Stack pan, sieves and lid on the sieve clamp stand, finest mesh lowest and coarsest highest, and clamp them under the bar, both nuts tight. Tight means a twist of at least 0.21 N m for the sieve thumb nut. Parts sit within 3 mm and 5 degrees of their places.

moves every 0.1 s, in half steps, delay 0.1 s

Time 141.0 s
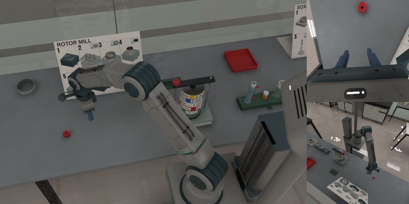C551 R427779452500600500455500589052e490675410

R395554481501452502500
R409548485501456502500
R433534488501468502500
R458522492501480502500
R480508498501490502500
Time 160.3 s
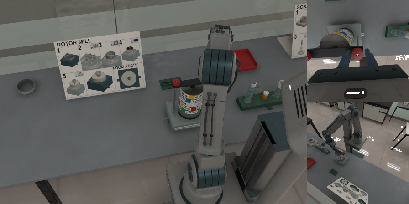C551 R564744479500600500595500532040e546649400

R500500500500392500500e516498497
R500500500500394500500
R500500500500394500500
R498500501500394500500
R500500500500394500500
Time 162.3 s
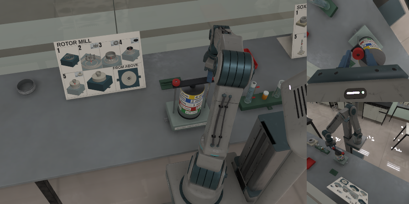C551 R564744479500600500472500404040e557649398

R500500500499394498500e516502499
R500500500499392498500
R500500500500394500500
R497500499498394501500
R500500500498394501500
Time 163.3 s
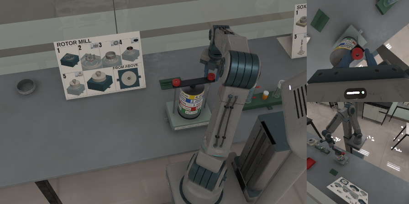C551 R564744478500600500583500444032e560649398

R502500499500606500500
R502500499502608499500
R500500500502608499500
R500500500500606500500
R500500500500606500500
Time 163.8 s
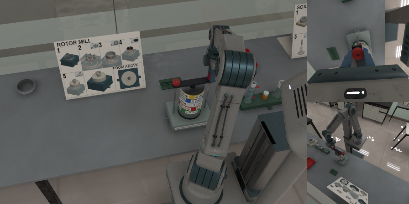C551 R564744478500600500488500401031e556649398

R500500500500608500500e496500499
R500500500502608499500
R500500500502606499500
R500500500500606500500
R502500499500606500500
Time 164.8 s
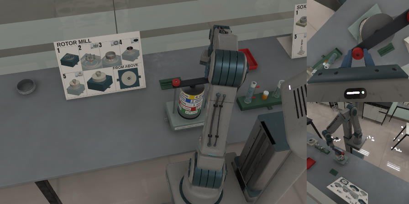C551 R564744478500600500415500552031e552649399

R503500501500608500500
R502500499500608500500
R502500499500606500500
R502500499500606500500
R502500499500606500500e496500501
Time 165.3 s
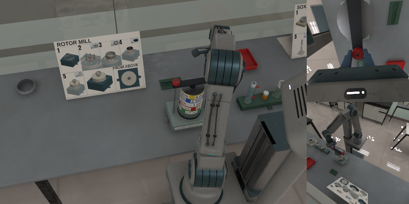C551 R564744478500600500498500600031e549649399

R502500499500608500500
R502500499500608500500
R502500499500606500500
R502500499500606500500
R502500499500608500500
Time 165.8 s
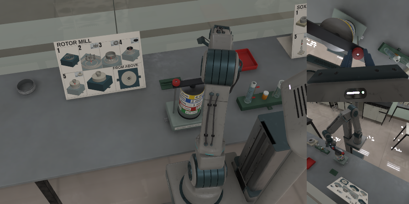C551 R564744479500600500583500556031e546649400

R502500499500600500500e496502501
R502500499500562500500
R502500499500522500500
hold
hold
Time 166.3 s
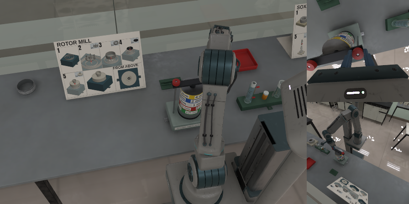C551 R564744479500600500600500501031e546649400

R502500499500454500515
R502500499500410500509
R502500499500394500500
R497500499500392500500
R497500499500392500500
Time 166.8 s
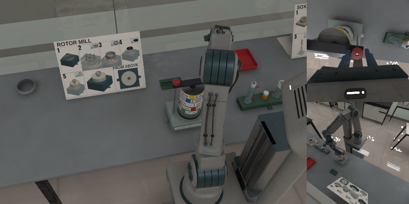C551 R564744479500600500586500550040e547649400

R500498500500394500500
R500498500500394500500e515500500
R500500500500392500500
R500500500500392500500
R500500500499394498500
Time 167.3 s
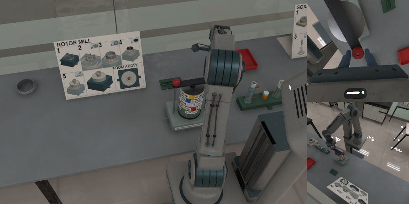C551 R564744478500600500504500600040e549649399

R500500500499394498500
R500500500500394500500
R500500500498394501500e516500499
R500500500498392501500
R502500499500394500500
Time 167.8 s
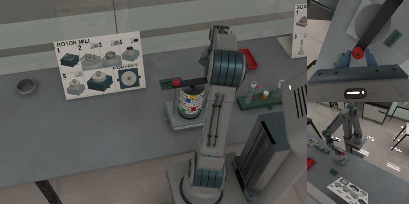C551 R564744478500600500413500548040e553649399

R500500500500394500500
R498500501500394500500
R500500500500392500500
R500500500500392500500
R500500500500394500500e514500498
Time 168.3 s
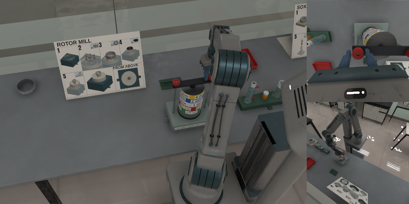C551 R564744479500600500408500461040e554649398

R500500500500394500500
R502500499500394500500
R499500498500394500500
R500500500500394500500
R500500500500392500500
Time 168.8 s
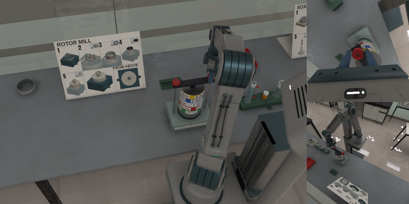C551 R564744478500600500482500402040e557649398

R500500500500392500500e516502497
R500500500500394500500
R502500499500394500500
R498500501500392500500
R498500501500408500500
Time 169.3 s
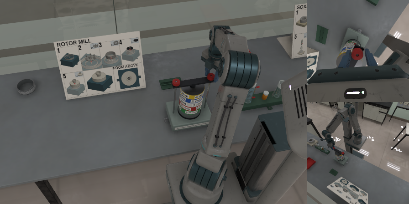C551 R564744478500600500574500432040e560649398

R500500500500482500500
R502500499500562500483
R500500500500600500500e494498500
R502498499500608500500
R502498499500608500500
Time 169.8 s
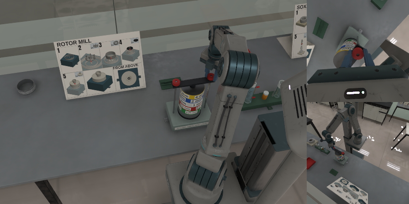C551 R564744479500600500571500430030e560649398

R502498499500608500500
R502498499502608499500
R500500500499606498500
R500500500500606500500
R500500500500608500500e496500499
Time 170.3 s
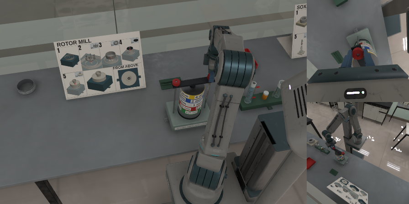C551 R564744478500600500469500405030e556649398

R500500500500608500500
R502500499500606500500
R502498499500606500500
R502498499500606500500
R502498499500608500500
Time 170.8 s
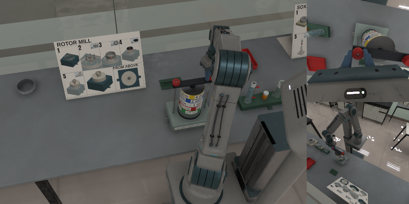C551 R564744478500600500406500465030e554649398

R502498499500608500500
R502500499500606500500
R502500499500606500500e496500501
R502500499500608500500
R502500499500608500500
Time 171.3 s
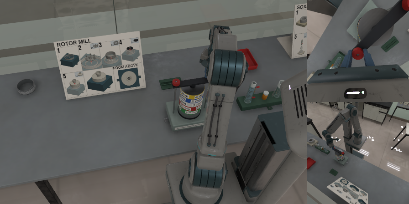C551 R564744478500600500420500560030e552649399

R502500499500606500500
R502500499500606500500
R502500499500608500500
R502500499500608500500e496500501
R502500499500606500500
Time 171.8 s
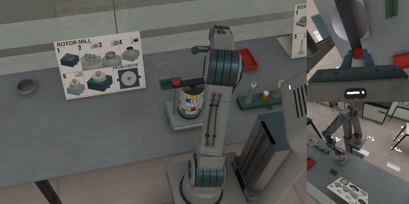C551 R564744478500600500508500600030e549649399

R502500499500606500500
R502500499500608500500
R502500499500608500500
R502500499500606500500
R502500499500598500500
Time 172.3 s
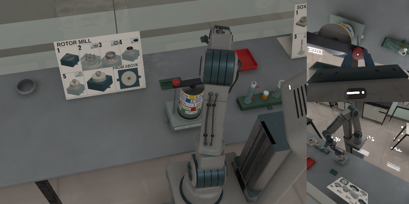C551 R564744479500600500593500538030e546649400

R502500499500562500500
R502500499500524500500
hold
hold
R502500499500454500515e512500498
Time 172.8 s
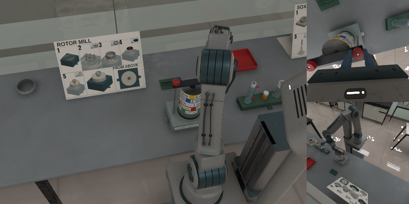C551 R564744479500600500600500500030e544649400

R502500499500410500510
R502500499500394500500
R496498499500392500500
R498498501500392500500
R500500500500394500500
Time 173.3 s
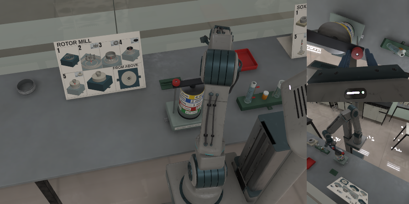C551 R564744478500600500567500574040e547649399

R500500500500394500500e515500500
R500500500500394500500
R502500499500394500500
R500500500500392500500
R498500501500392500500
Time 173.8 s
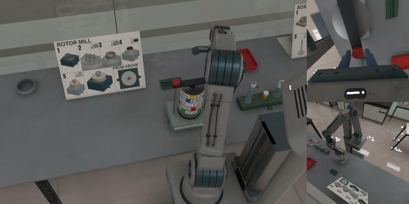C551 R564744478500600500484500599040e550649399

R500500500500394500500
R500500500499394498500e514500498
R500500500499394498500
R502498499500394500500
R499500498500394500500
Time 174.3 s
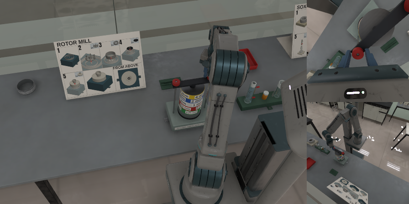C551 R564744479500600500408500540040e553649399

R498500501500392500500
R500500500500392500500
R500500500500394500500
R500500500499394498500e515500500
R500500500499394498500
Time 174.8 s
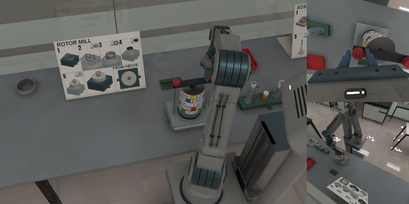C551 R564744479500600500417500444040e554649398

R502500499498394501500
R499500498498394501500
R500500500500394500500
R500500500500394500500
R500500500500394500500e516502497
